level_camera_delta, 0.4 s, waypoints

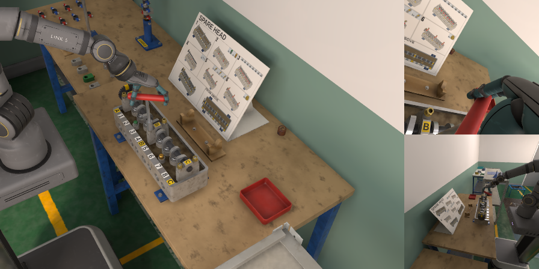R -144 835 955, 1 100 0, 100 -1 -2, 81, tips -4 -9 101, 23 83 106, 3 89 105. Base. Camera 1101, 1 72 70, 100 -2 0

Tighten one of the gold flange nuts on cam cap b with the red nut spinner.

R498501500500495500482t516514505i494493501m501493501 B500500500
